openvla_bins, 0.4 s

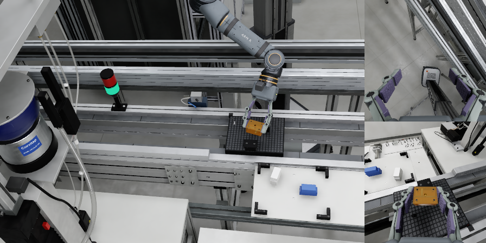R 247 13 1503, -27 96 8, -87 -27 41, 53. L 926 -707 1590, 27 84 47, -74 50 -46, 106. Camera 1261, -15 -65 -75

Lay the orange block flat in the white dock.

147 137 98 126 119 117 108 128 128 128 128 128 128 255
